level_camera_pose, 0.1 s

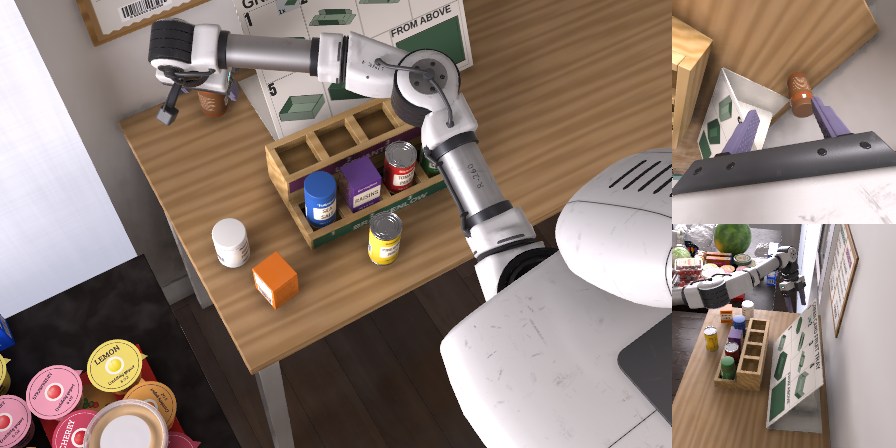R -212 1093 855, 8 92 38, -98 0 20, 73. Base. Camera 2067, 0 88 48, 100 0 0
R447773464508592538402500520073 B500500500

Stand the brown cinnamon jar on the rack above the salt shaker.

R444776470504591542400500509073
